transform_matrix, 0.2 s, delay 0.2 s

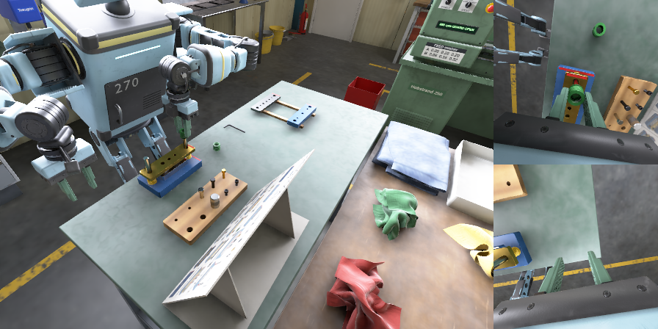R 384 -383 151, 0 0 -100, 8 -100 0, 43. L 370 -34 143, 0 0 -100, 100 5 0, 28. Base. Camera 975 -494 660, -44 60 -67, 78 62 4
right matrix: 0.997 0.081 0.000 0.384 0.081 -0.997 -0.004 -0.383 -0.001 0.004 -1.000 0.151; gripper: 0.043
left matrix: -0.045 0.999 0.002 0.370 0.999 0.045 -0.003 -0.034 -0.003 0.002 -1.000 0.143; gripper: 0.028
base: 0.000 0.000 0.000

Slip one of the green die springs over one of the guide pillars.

right matrix: 0.997 0.081 -0.001 0.384 0.081 -0.997 -0.004 -0.383 -0.001 0.004 -1.000 0.151
left matrix: -0.045 0.999 0.001 0.369 0.999 0.045 -0.002 -0.034 -0.002 0.001 -1.000 0.105; gripper: 0.000
